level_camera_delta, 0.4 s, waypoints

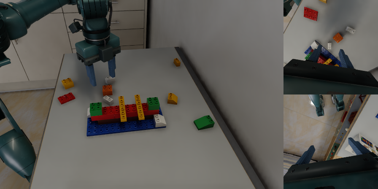R -390 178 102, 0 100 0, 73 0 68, 110. L -111 362 489, 0 100 0, 75 0 66, 56. Base. Camera 463, 1 66 75, 100 -2 0

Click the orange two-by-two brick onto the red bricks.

R500500500 L502527533500556500500 B500500500
